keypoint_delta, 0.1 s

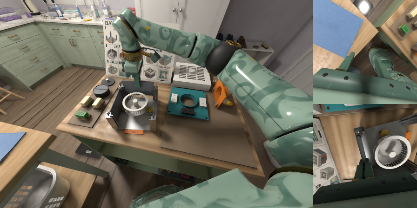R -81 302 369, 1 100 0, -6 0 -100, 3. L -468 194 82, 0 100 0, 96 0 29, 60. Base. Head -17 50. Camera 1266, 0 77 64, 100 0 0

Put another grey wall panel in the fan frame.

R500501500499501496500501505 L500500500
